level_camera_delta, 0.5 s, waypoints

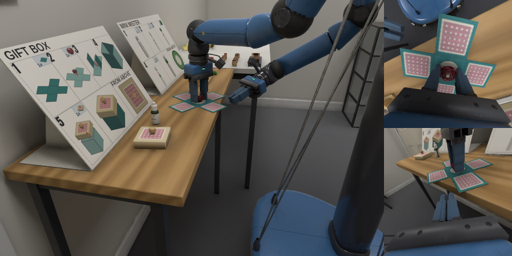R 147 359 936, -80 35 -48, -51 0 86, 7. L 17 337 905, 0 100 0, -75 0 -66, 37. Base. Camera 354, -1 45 89, 100 2 0

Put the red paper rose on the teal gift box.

R493517497502499498493 L500505500500500500494 B500500500
